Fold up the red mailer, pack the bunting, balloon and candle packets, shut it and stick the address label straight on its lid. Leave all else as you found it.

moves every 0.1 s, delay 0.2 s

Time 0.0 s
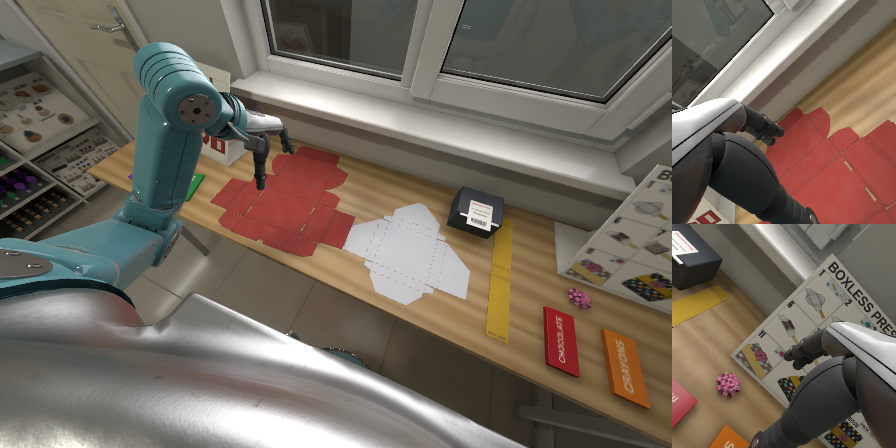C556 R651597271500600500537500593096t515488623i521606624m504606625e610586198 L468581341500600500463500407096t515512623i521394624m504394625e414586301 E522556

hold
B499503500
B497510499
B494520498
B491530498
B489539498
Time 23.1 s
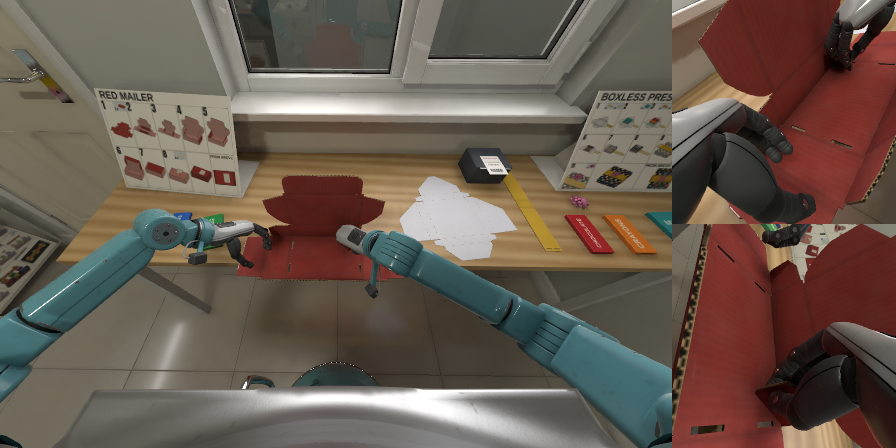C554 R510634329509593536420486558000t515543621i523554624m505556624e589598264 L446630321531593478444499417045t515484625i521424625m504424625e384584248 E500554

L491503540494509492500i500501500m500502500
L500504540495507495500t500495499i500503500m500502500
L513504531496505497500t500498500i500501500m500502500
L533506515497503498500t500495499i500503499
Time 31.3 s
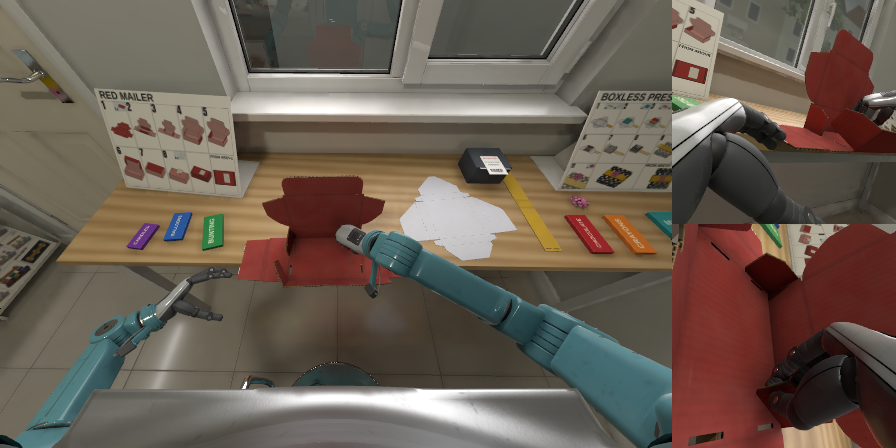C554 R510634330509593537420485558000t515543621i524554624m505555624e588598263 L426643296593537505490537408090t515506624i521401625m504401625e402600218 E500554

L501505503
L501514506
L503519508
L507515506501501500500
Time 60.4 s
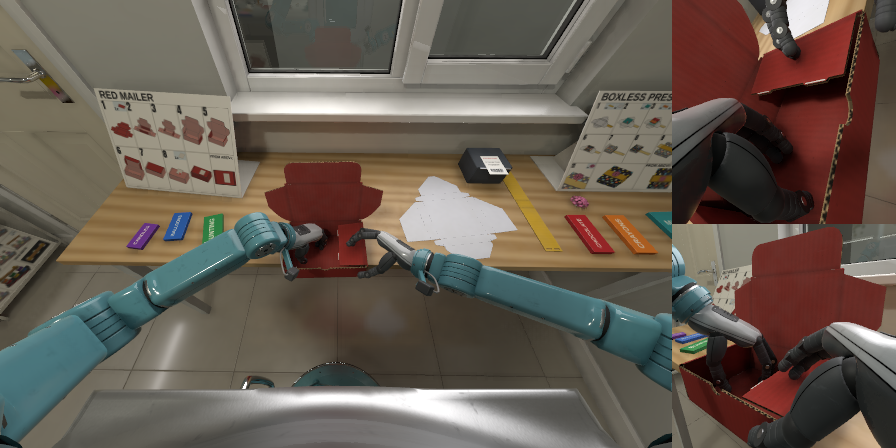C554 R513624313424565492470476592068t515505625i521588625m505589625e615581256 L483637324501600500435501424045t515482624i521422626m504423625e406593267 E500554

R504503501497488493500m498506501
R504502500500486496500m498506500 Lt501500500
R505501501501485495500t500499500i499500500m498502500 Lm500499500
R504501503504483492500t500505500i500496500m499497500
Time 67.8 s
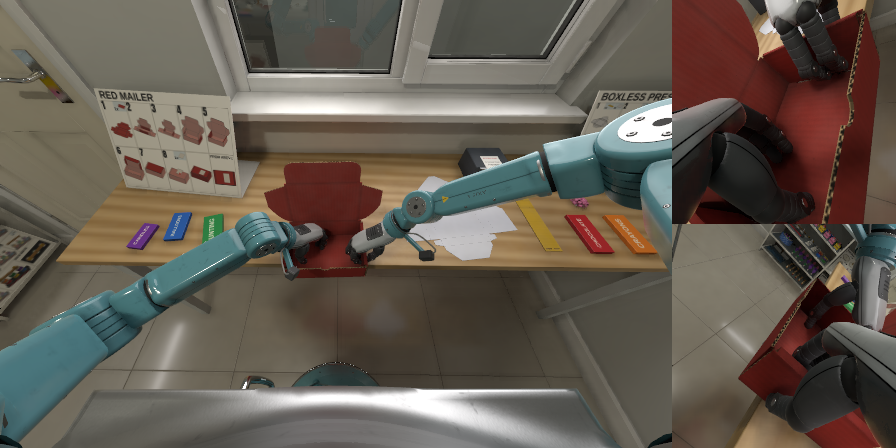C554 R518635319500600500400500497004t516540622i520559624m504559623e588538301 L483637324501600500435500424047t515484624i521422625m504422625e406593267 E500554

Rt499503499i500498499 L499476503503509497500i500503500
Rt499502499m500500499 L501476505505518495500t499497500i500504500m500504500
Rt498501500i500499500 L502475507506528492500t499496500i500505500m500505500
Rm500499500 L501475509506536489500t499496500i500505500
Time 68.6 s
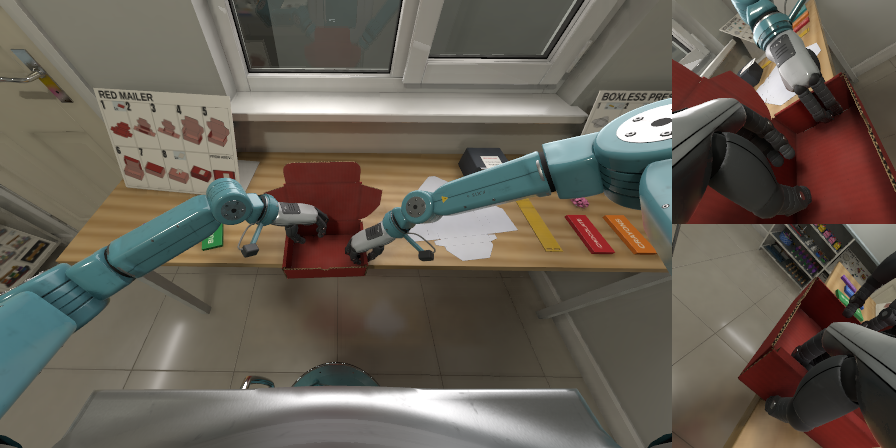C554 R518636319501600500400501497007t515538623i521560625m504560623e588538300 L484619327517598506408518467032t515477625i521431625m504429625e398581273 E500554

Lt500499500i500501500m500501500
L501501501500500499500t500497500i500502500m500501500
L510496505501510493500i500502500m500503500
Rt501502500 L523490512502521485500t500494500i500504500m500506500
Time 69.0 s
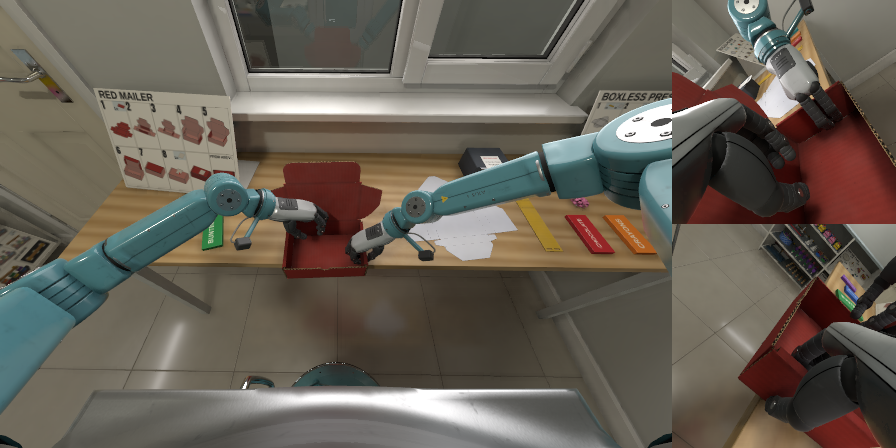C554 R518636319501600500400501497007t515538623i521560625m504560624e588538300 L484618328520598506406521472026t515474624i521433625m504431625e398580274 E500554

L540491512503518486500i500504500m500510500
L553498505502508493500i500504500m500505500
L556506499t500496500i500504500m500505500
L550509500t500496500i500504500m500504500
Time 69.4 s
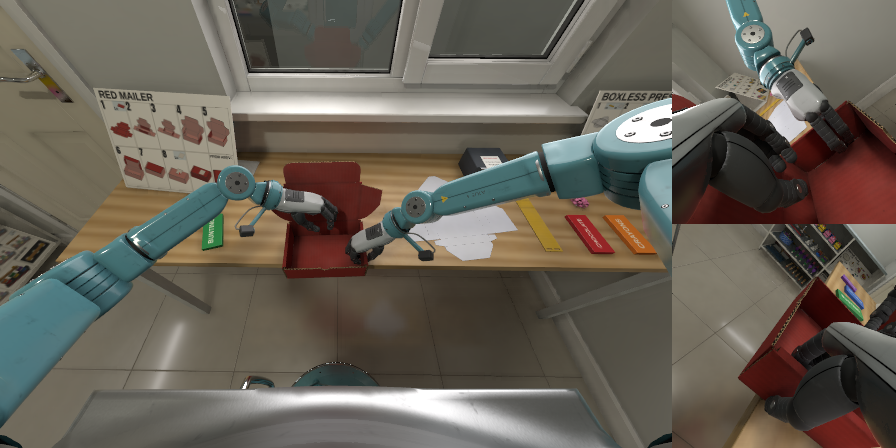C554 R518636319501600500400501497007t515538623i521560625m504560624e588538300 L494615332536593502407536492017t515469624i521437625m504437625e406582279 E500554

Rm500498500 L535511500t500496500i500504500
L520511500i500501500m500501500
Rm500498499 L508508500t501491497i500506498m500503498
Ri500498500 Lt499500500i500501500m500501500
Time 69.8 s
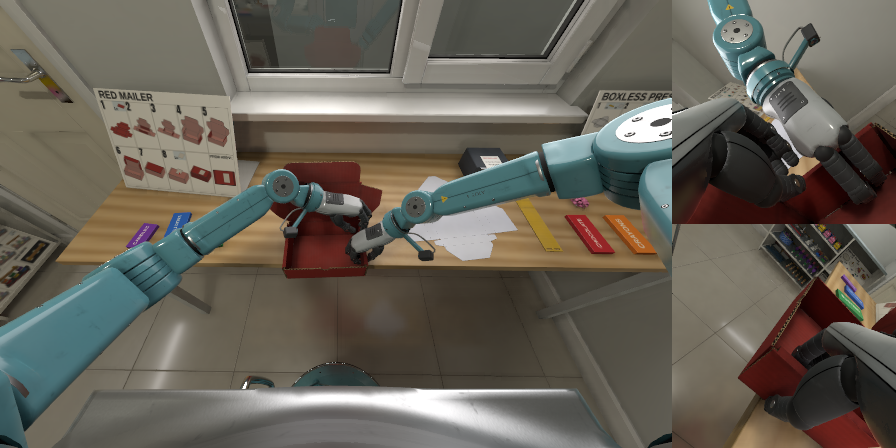C554 R518636319501600500400501497007t515538624i521560625m504560625e588538300 L514618332537593502407537493008t515465624i521441625m504443625e421585284 E500554

Rt500503499 Lt500495498i500503499m500502499
Lt500492497i500505498m500503499
Lt500502501i500499501m500499501
Rt501503499 L499501501t500501502i500501501m500503501
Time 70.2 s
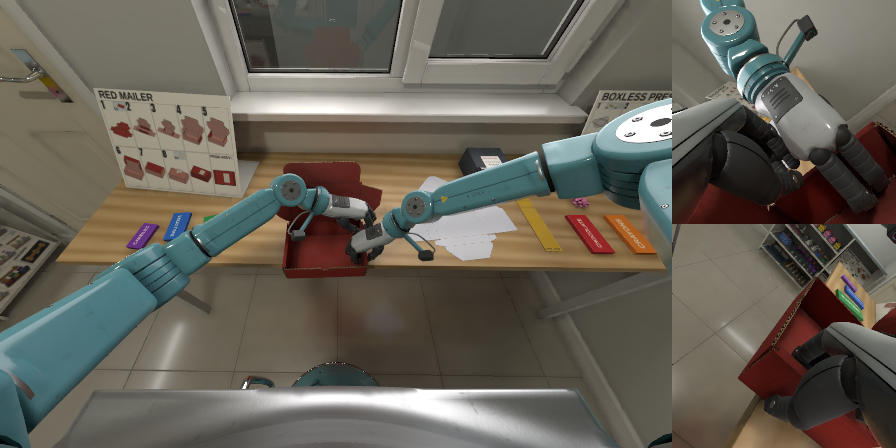C554 R518636319501600500400501497007t515538624i521559625m504560624e588538300 L517620332537593502407537493002t515461623i521444625m504445625e424586284 E500554

L499502502500500499500
L498504502t500498501i500504500m500504500
L498505502m500501500
L499506501t500493498i500504499m500502499
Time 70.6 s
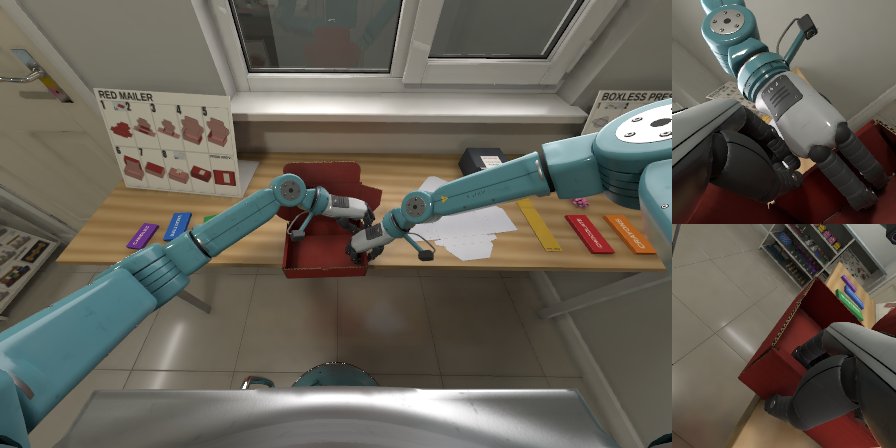C554 R518636319501600500400501497007t515538623i521559625m504560624e588538300 L516620332537593502407537493000t515460624i521445625m504446625e424586284 E500554

L499508500t502483493i499510495m500506497
L499511500t501486494i499509496m500505498
L498514500t501493497i499504498m500503499
L497517500t501496499i500503499m500502500
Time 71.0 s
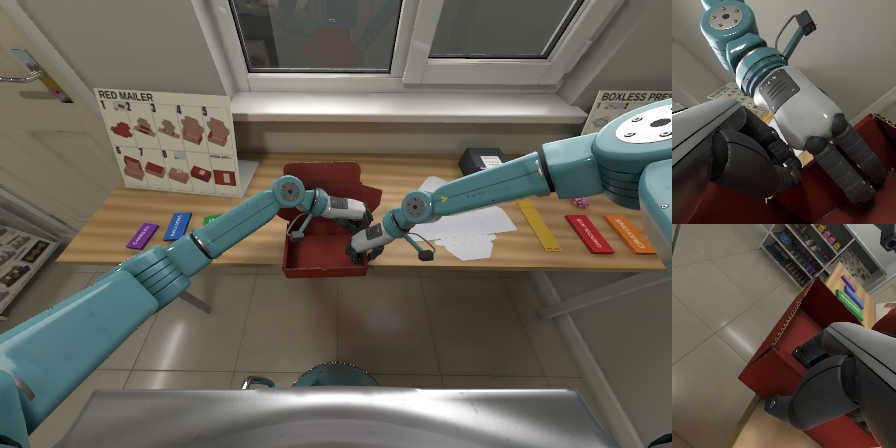C554 R518636319501600500400501497007t515538623i521560625m504560624e588538301 L516622333539592503408539493000t515457624i521448625m504449624e424587284 E500554

L496521500
L496524500
Li499504499
hold
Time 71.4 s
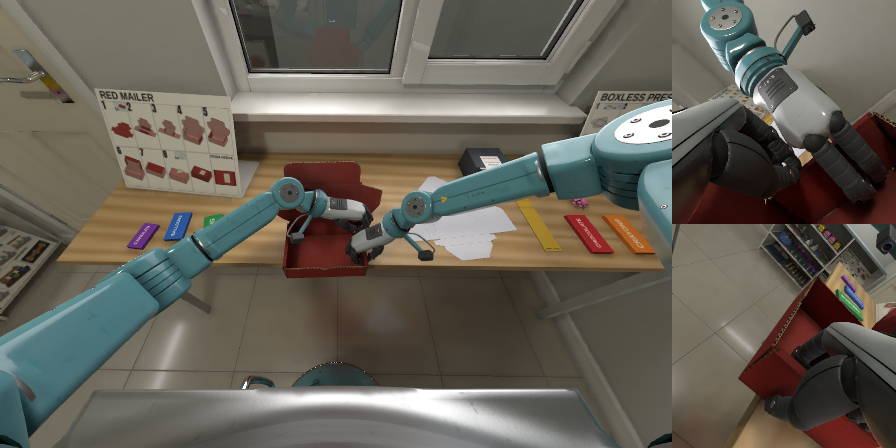C554 R518636319501600500400501497007t515538623i521560625m504560624e588538301 L516622333540592504409540494000t514456623i522447625m504449623e424588283 E500554

hold
L496504502t501498499m501503501
L494485503t501501500i500502499m501501501
L490470502497498503500t501509501i500494500m500494501e485485509
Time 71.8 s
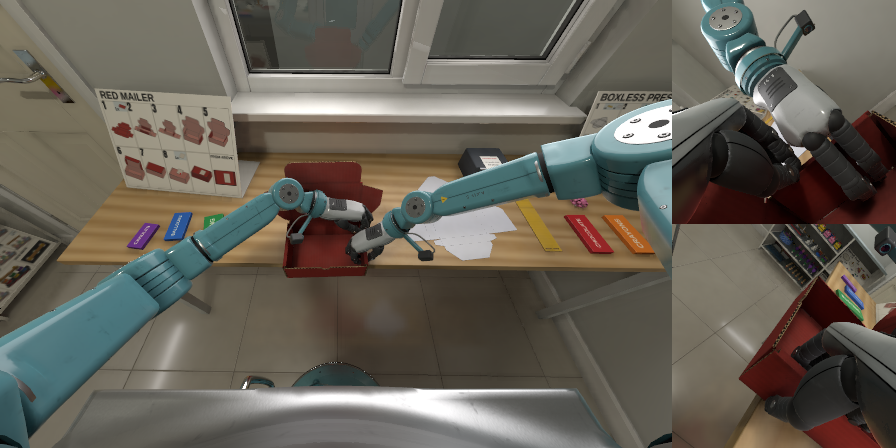C554 R518636319501600500400501497007t515538623i521560625m504560624e588538301 L516622333541591504409541494000t514455623i521446626m504448623e424588283 E500554

L483460496496495502500t501505501i500497500m500496501e476482507
L468463490490489504500t500509500i500493500m500491500
L453466487484482505500t500503500i500498500m500497500
L444466487480476505500t500508500i500493500m500493500
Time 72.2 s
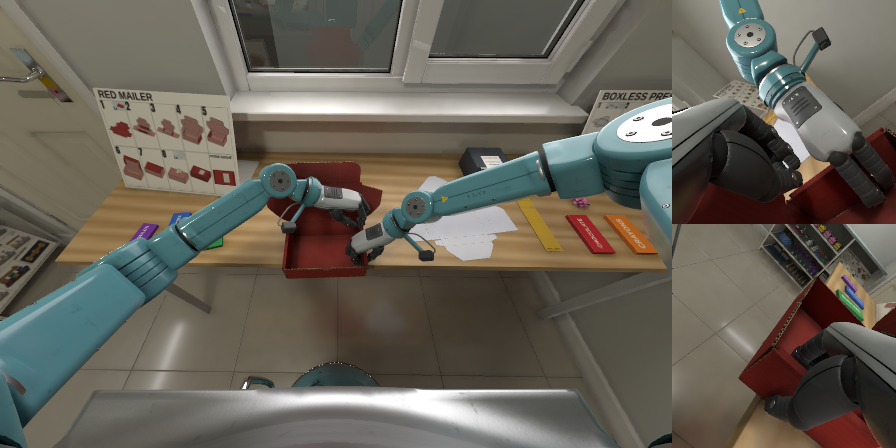C554 R518636319501600500400501497007t515538623i521560625m504560624e588538300 L511612332536593502407536489002t515461624i521444625m504444625e418582285 E500554

L441466488477473503500t500503500i500498500m500498500
L447463495476471499500t500507500i500493500m500493500
L454459503477470495500t500502500i500498500m500498500
L459454513477468491500t500507500i500493500m500493500
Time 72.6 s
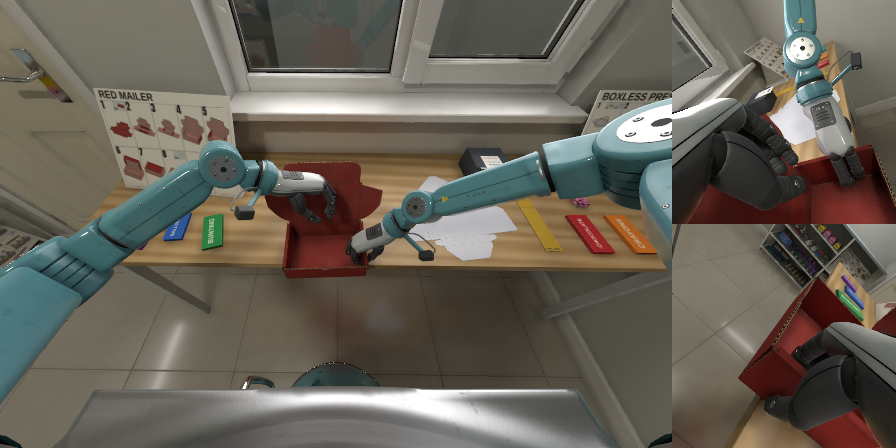C554 R518636319501600500400501497007t515538623i521560625m504560624e588538300 L489597326532594488415523452015t515468624i521438625m504438625e397574279 E500554

L462453520478466487500t500503500i500498500m500498500
L469462525480465484500t500508500i500493500m500493500
L478478528481465482500t500507500i500493500m500493500
L487504534482465481500
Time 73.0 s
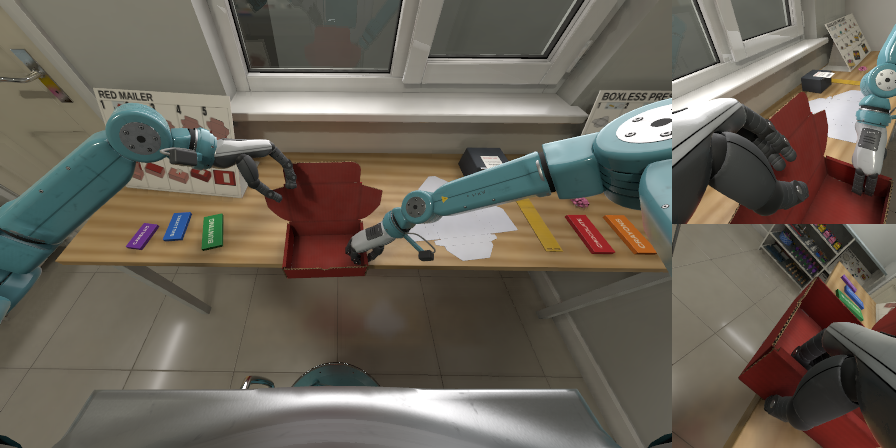C554 R518636319501600500400501497007t515538623i521560625m504560624e588538300 L471578330552582478450509414025t515473624i521433625m504433625e385565272 E500554

L494523537484468481500e504515494
L498522525491480488500
hold
hold
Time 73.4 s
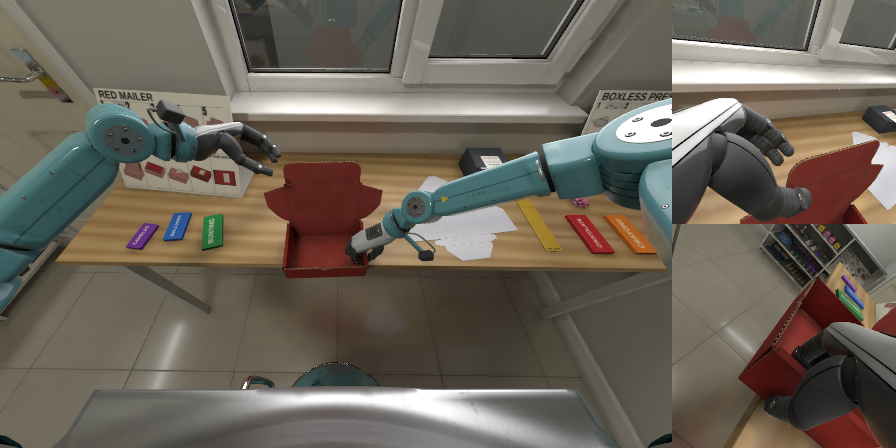C554 R518636319501600500400501497007t515538623i521560625m504560624e588538300 L466576345580560492497491400038t515480624i521426625m504426625e383567269 E500554

L501501500500500500500
hold
Rt502510497i499494498m500496499 L505503500t500499500i500501500m500501500
Rt503519492i499487495m500493497 L512508500t501493499i500504499m500502499
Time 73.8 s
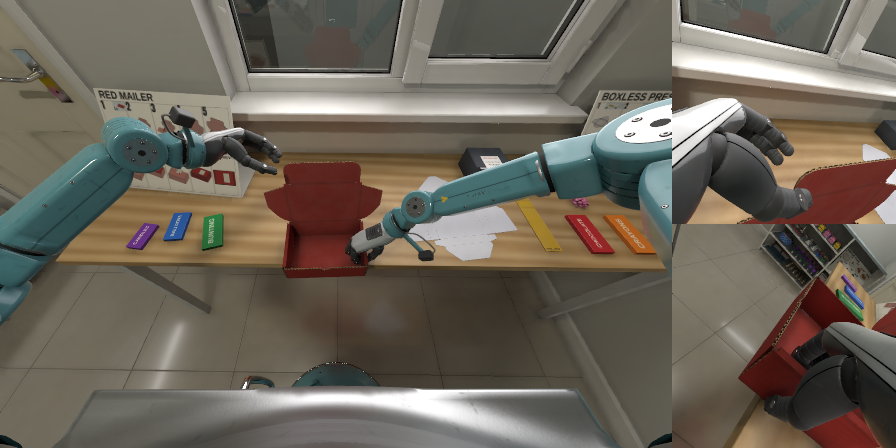C554 R518636319501600500400501497007t515538623i521560625m504560624e588538300 L466578347582557496503488401039t515480624i521426625m504426625e384569269 E500554

Rt504525489i499483493m500491496 L518511500t500497500i500502500m500502500
Rm501491496 L520512500500499501500t500496500i500504500m500504500
Rt503524489m501491496 L516509500t500498501m500504501
L508505500t500497500i500504500m500504500
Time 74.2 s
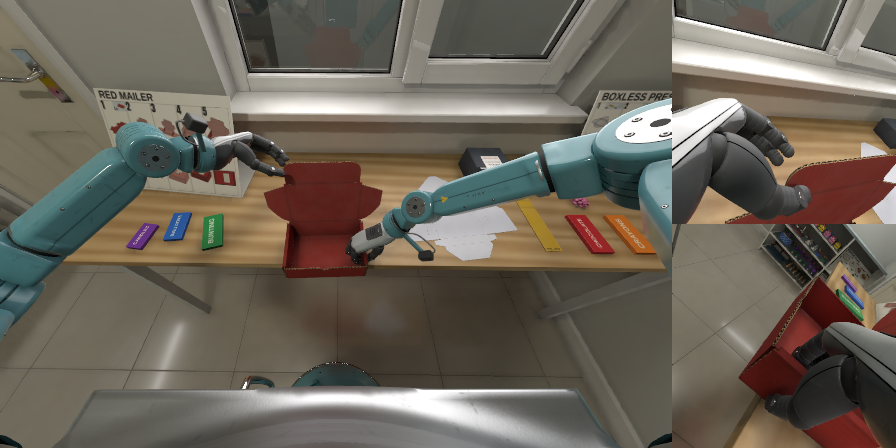C554 R518636319501600500400501497004t516540623i521558625m504559624e588538300 L470581347582557496503488401033t515476624i521429625m504427625e386571270 E500554

Lt500496500i500504500m500505500
Lt500496500i500504500m500505500
Lt500496500i500504500m500505500
Lt500496500i500504500m500505500
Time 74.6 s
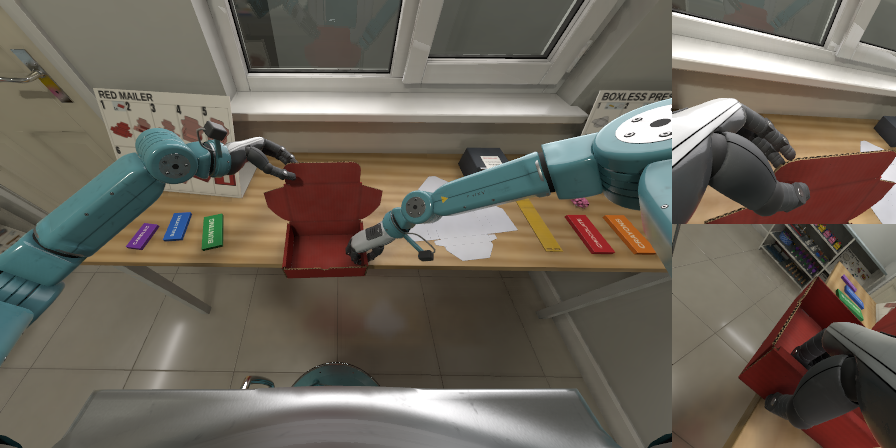C554 R518636319501600500400501497004t516540623i522558625m505559624e588538300 L474583347582557497504488401026t515474624i521432625m504432625e389573272 E500554

Lt500496500i500504500m500505500
Lt500496500i500504500m500505500
Rm500490495 Lt500496500i500504500m500505500
Lt500496500i500504500m500505500
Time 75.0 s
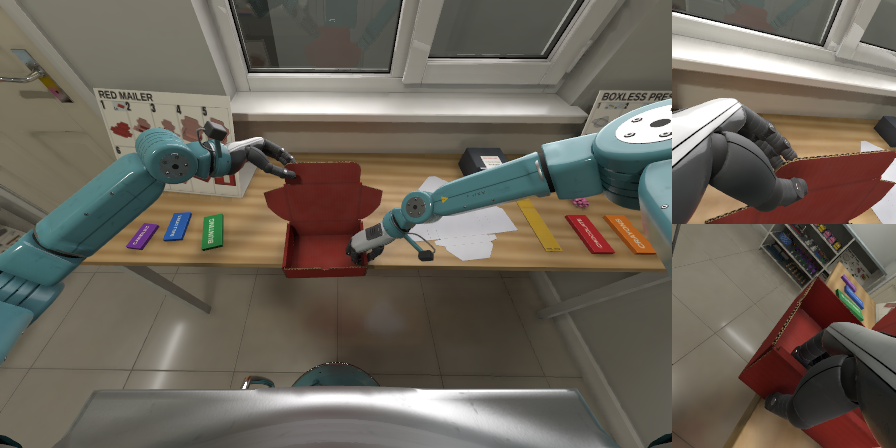C554 R518636319501600500400501497004t516540623i522558625m505559624e588538300 L474583347582557497504488401016t515469624i521437625m504438625e389573272 E500554

Lt500496500i500504500m500505500
Lt500496500i500505500m500505500
Lt500496500i500505500m500505500
Lt500496500i500505500
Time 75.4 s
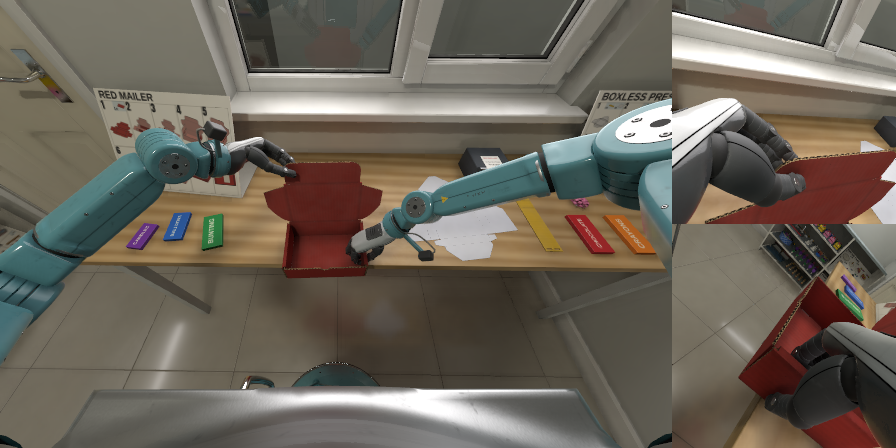C554 R518636319501600500400501497004t516540623i522558625m504559624e588538300 L474583347582557497504488401006t516464624i521442625m504444626e389573272 E500554

R500500503 L500501503t500498499m500502499
R499500507 L500501508t501487495i499507497m500505497
R498500515 L500502516t502477490i499513493m500508495
R498501523 L499502523t503471486i499516491m501510494
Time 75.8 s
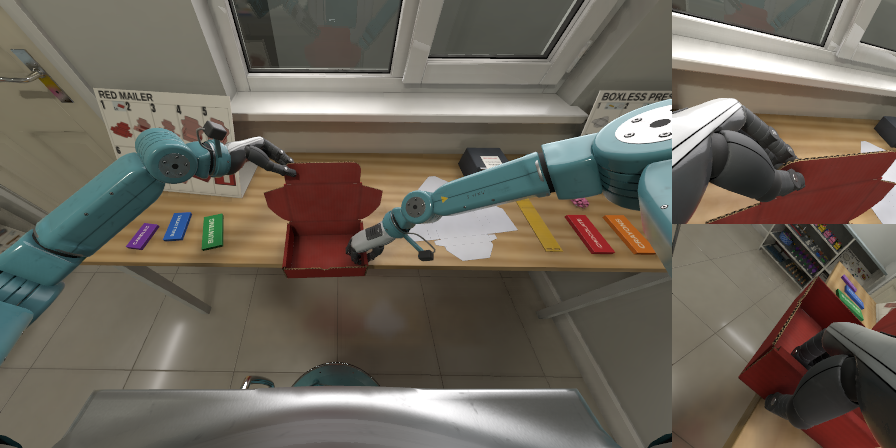C554 R518636319501600500400501497004t516540623i522558625m504559624e588538300 L474583348582557497504488401000t516462625i521447626m504447626e389573272 E500554

R499500530 L499502531
R498499535 L500502537m501510495
R498499537 L500502538
R498500536 L500502535i503516492
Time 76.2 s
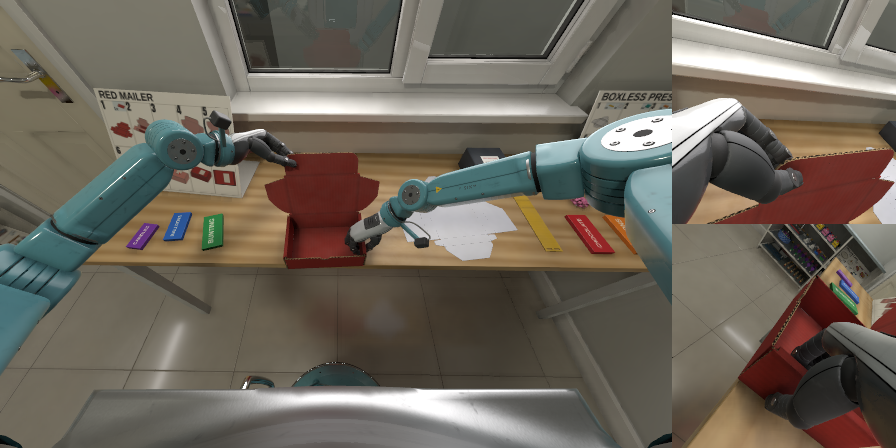C554 R518636328501600500400501497004t516540623i522558625m504559624e587542301 L474584357582557497504488401000t515460624i517448624m505448625e394572277 E500554

R499500528 L500502528
R499500519 L501502519
R500500511i498485494m500489494 L501502507508500500500
R499500504 L500503495521500501500
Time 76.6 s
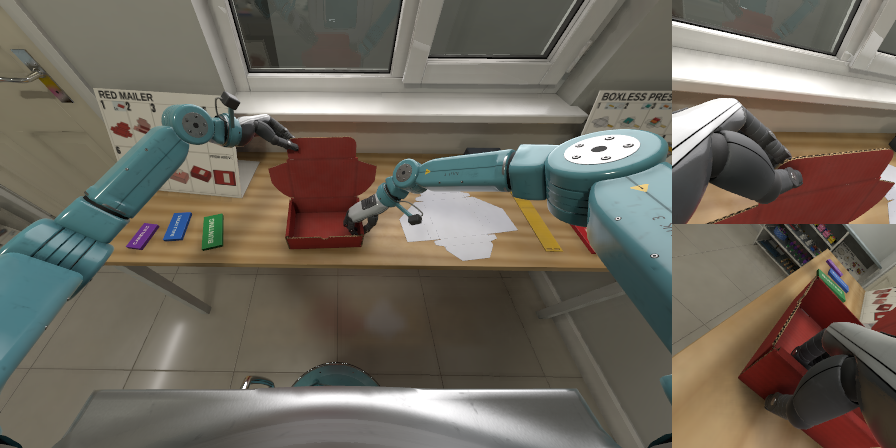C554 R517636342500600499400500497004t516540623i522558625m504558624e580548302 L473584372582557496504488401000t515460623i518448624m504448625e402570286 E500554

L499504487531499501500e482522471
L500505484535499501500t501474488i501518492
L500508484536500502500
L501510486536501502500
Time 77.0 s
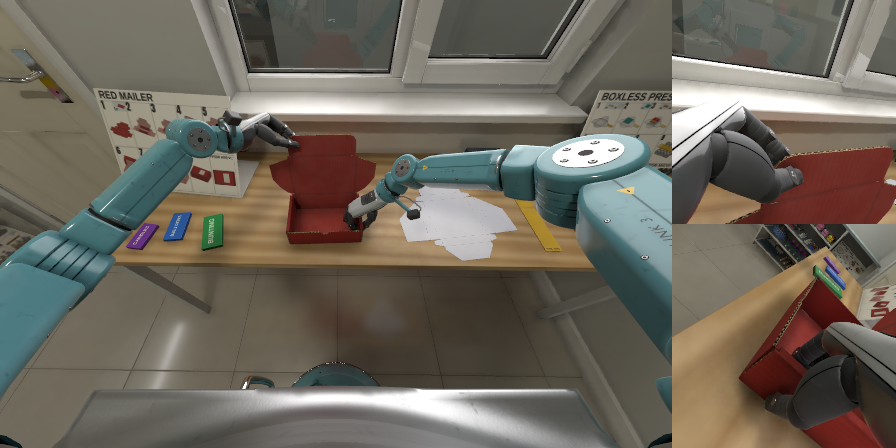C554 R517636345501600500400501497004t515539623i521558625m503558624e578550302 L473584373582557512504515401000t517459623i519447624m504449625e400575281 E500554

L501513487535500502500t499477489i500522489
L501515489535499502500e489487502
L501517490533500502500t496479490i499524489e500496505
L502519490529501502500e510506505
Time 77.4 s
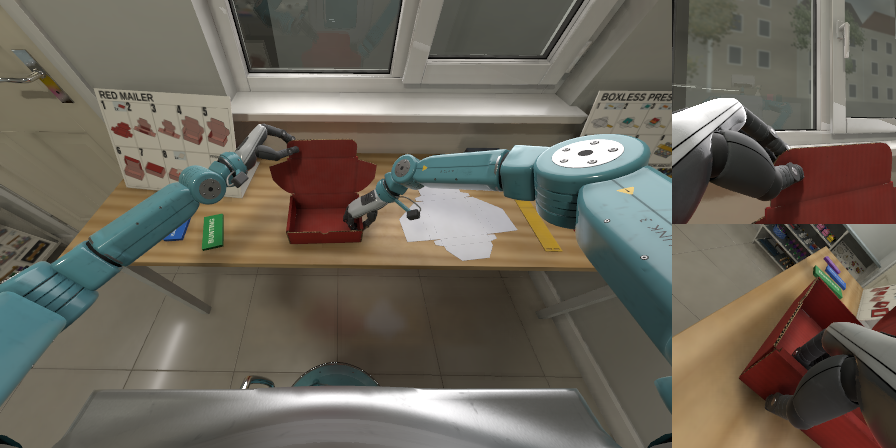C554 R517636345501600500400501497004t515539623i521558625m503558623e578550303 L473584368580544540504563422000t519456623i520443626m504450625e394579273 E500554

L503521490522501502500
L504522489514501502500t494481491i497526488
L504522491507501501500
L503521494502501501500i497522489m501514493
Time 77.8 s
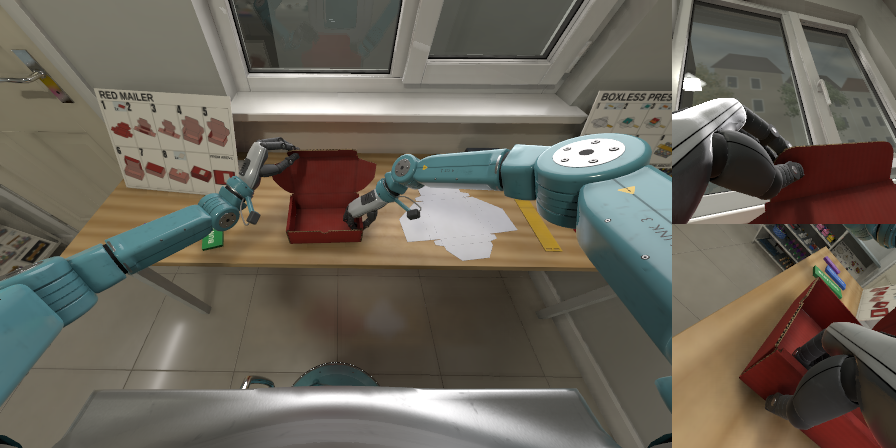C554 R517636345501600500400501497004t515539623i521558625m503558623e579549303 L473587365579524556503590456000t520455622i522443626m504448625e396579274 E500554

L503520497t498488495i498510496m501508496
L503521498t503498499i500497501m501503499
L503524498t504498499i501496501m501503499
Ri499486494m502488493 L503524499t504499499i501496500m500505498
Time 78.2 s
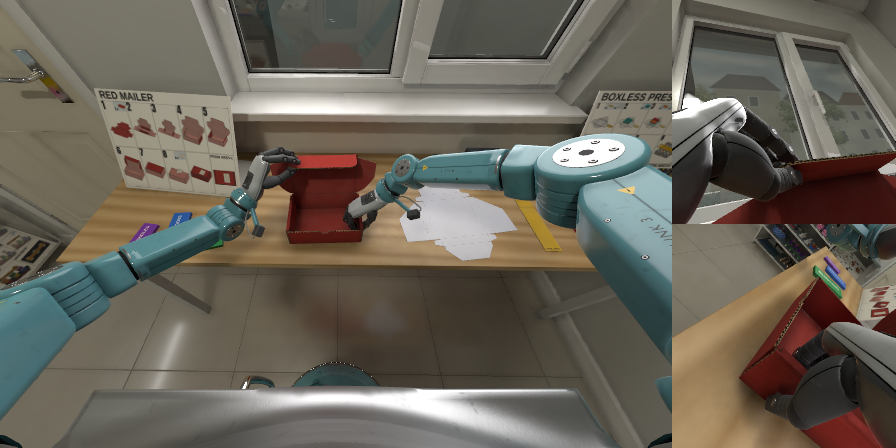C554 R517636345501600500400501497004t515539623i521558625m503558623e578549303 L474593363579520557503593464000t515459624i521447625m503442627e399582274 E500554

L503513498496501501500
L504497496493501501500t502500499i500499499
L503484498488501500500t501506500i500495500m501509496
L501478503483501500500t500515501i500488500m501504494
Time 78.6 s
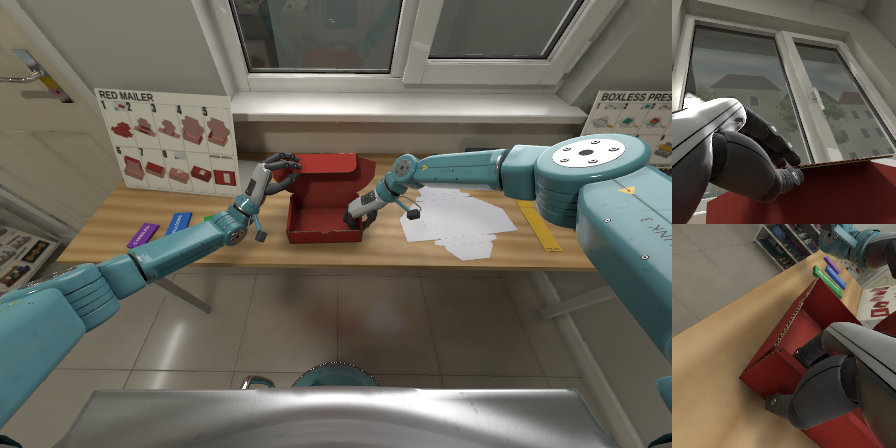C554 R517636345501600500400501497004t515539623i520558625m505558623e579549303 L473597363579520557503593464009t517459623i522442626m503428631e401583274 E500554

L492479504485501500500t498512501i499495500m501506494
L478484499t498512501i499493500m500498496
L467489494t498505500i499498500m500497500
L463492492t499508500i500493500m500489502
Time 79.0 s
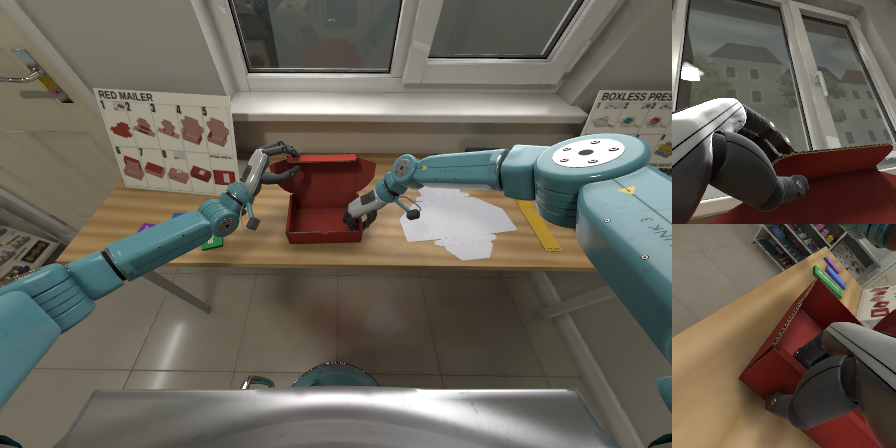C554 R517636345500600500400500497004t515539623i520558625m505558623e578549302 L473590363580531552502585447020t517470624i522433625m504437624e394579271 E500554

L472494493t499511500i500489500m500486502
Rt502523490m500489494 L486497497t499516500i500485500m500483501
L497499499t500512500
Lt500507500m500493500
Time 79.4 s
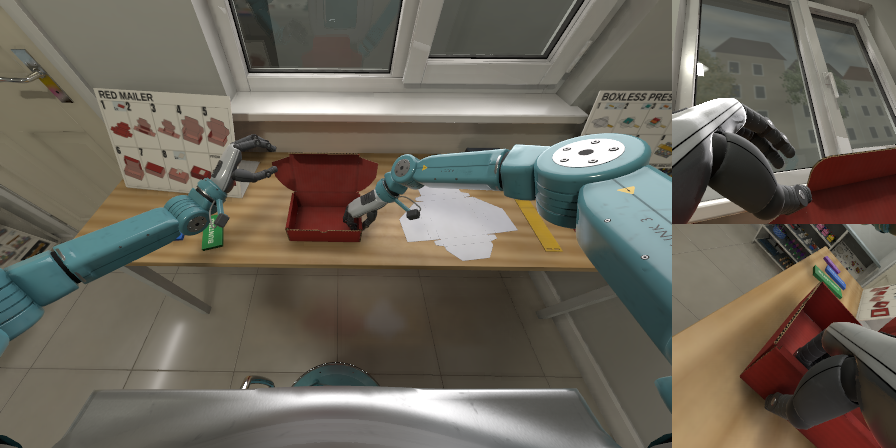C554 R517636345501600500400501497003t516540623i519558625m505558623e579549302 L459586360580532552502584445037t515479624i522427626m504428625e385572267 E500554

hold
hold
hold
hold
L501501500
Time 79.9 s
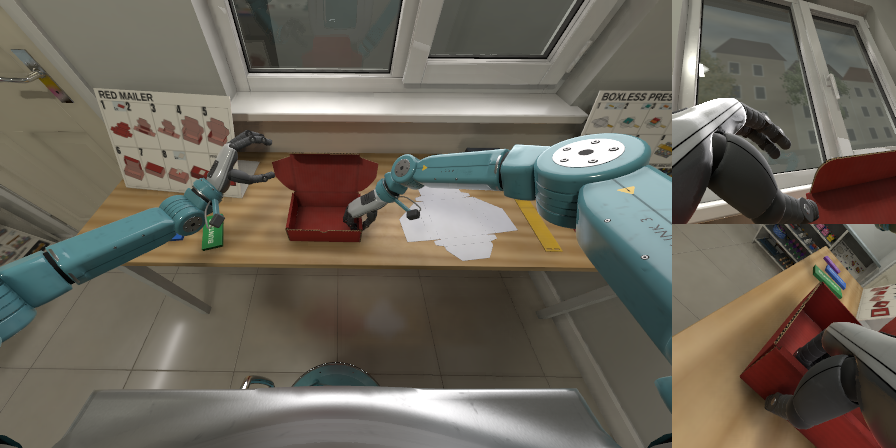C554 R517636345501600500400501497004t516539623i519558625m505558623e578549302 L458586360580531551502584445060t515491624i521416626m504416625e384572266 E500554

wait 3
Rt501512496i501493498m500494497
Rt500501500i500499500m500499500
Rt500499500i500501500m500501500
Rt500499500i499502500m500502500
Rt500499499i499502499m500502499
Rt500498500i500503500m500503500
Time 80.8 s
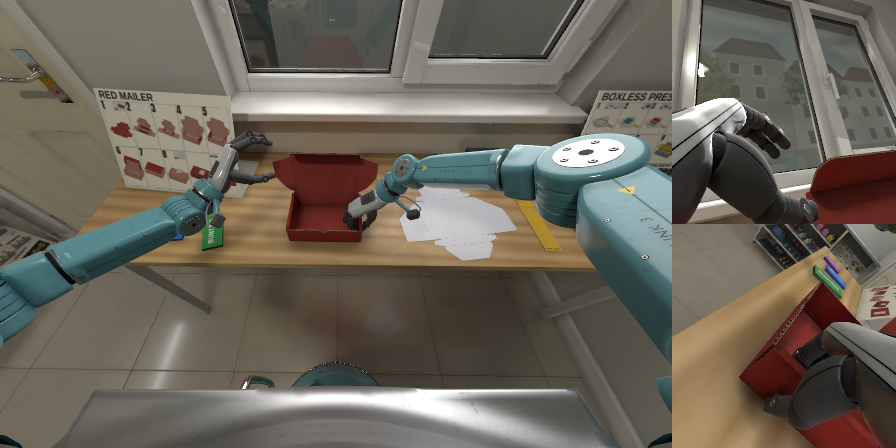C554 R517636345501600500400501497007t516537624i520559625m505559624e578549302 L459586360580531551502584445060t515491624i521416626m504416625e384572266 E500554

Rt500488500i500509500m500509501
Rt500485501i501511501m500513502
Rt500488500i501508500m500510501
Rt500494500m499504501
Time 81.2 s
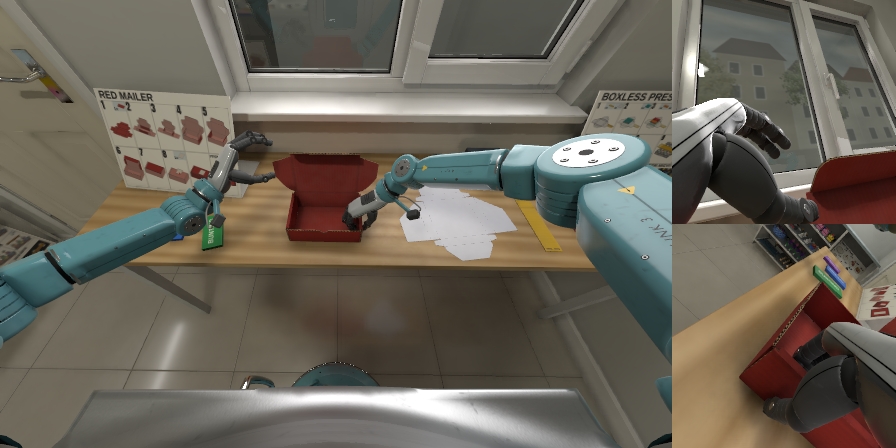C554 R517636345501600500400501497014t515534624i519563625m505563623e578549302 L459586360580531551502584445060t515491624i521416626m504416625e384572266 E500554

Ri501501500
hold
R501486500 L494504493495501504500
R503460500 L483512479487502510500
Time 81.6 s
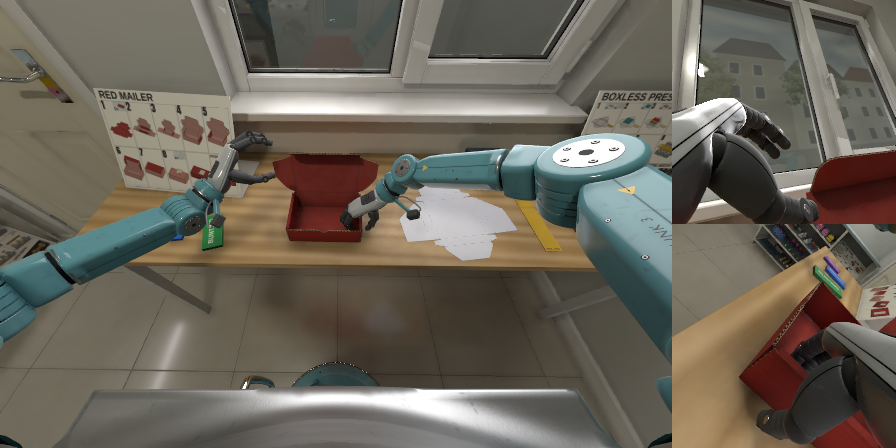C554 R517636345501600500400501497034t515522624i520571625m504572625e579549302 L459586360580531551502584445060t515491624i521416626m504416625e384572266 E500554

R503446499 L474517467482503517500
R500451499 L471519462482504522500
R502465499499502501500t500498500i500502500m500502500 L474518466485505522500
R506477499498506503500 L479514473489505519500
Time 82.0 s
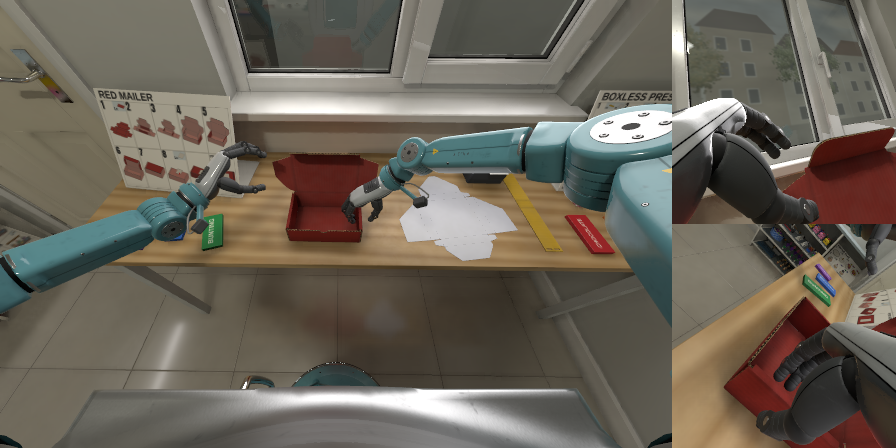C554 R518622345500600501400501497035t515522624i521572625m504572625e583539302 L452591352575550543490574433060t515491624i521416626m504416625e376564260 E500554

R510484498498509504500 L484511477492506518500
R512486497498511505500t500497500i500503500m500503500 L487510478493506517500
R516489495498514506500t500495500i500505500m500505500 L487509480495506516500
R520492493498516508500 L486509482496506516500
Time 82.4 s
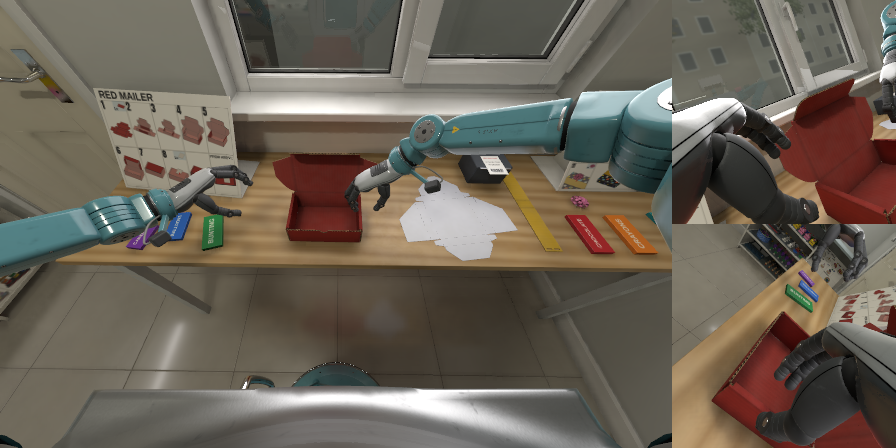C554 R520610344497600499400497504038t515520624i521574625m504573625e589531300 L442599339559576528466555424060t515491624i521416626m504416625e369547254 E500554

R522493492499517508500 L486508483497506516500e499474499
R526493492499520509500t500498500i500502500m500502500 L487508484497506515500e500478500
R540494486500530514500t500493500i500506500m500506500 L491506490498504510500e500485500
R550495482502538518500 L497502496
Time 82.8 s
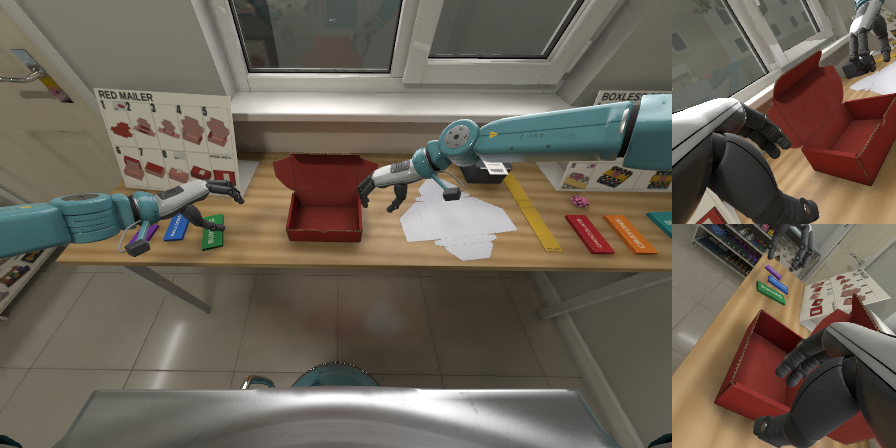C554 R527606342487599499405487527047t515516624i521578625m504578625e601528293 L436603331542589519448540424060t515491624i521416626m504416625e368535252 E500554

R536496486502527513500
R513499495501510505500
R500501501
hold
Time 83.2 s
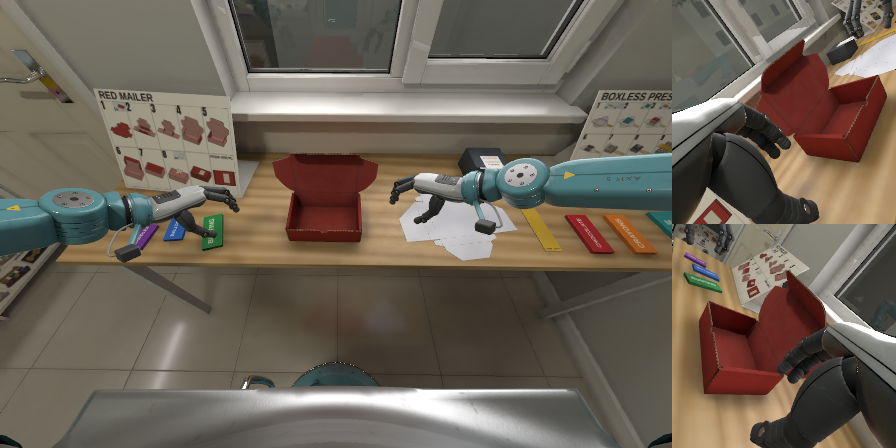C554 R543604336468594510429469564059t515510624i521584625m504584625e620529276 L433604328534592516443534426060t515491624i521416626m504416625e367532253 E500554

hold
hold
R512500490500505501500 L490511492497510507500t500502500i500498500m500497500
R524501480500510502500 L480521484495519513500m500498500
